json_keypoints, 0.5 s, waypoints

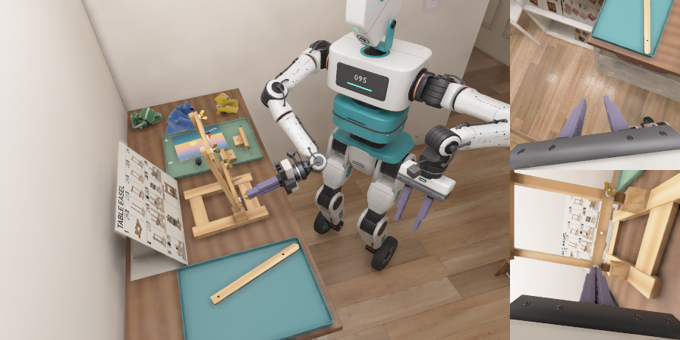R 649 -93 129, 86 -47 -21, -20 8 -98, 3. L 490 381 208, 26 -1 -97, -4 -100 0, 42. Base. Camera 1194 553 1042, -48 -54 -69, -69 72 -9
{"right": {"points": [546.5, -37.5, 154.4, 651.7, -94.4, 139.7, 647.2, -92.6, 117.6]}, "left": {"points": [458.9, 381.6, 324.2, 488.7, 349.7, 208.3, 491.3, 411.5, 208.4]}, "base": [0.0, 0.0, 0.000]}

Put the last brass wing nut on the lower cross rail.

{"right": {"points": [548.3, -38.9, 154.3, 653.6, -96.0, 140.0, 648.6, -94.2, 116.5]}, "left": {"points": [458.8, 381.6, 324.2, 488.6, 349.8, 208.3, 491.2, 411.6, 208.4]}, "base": [0.2, 0.0, 0.000]}
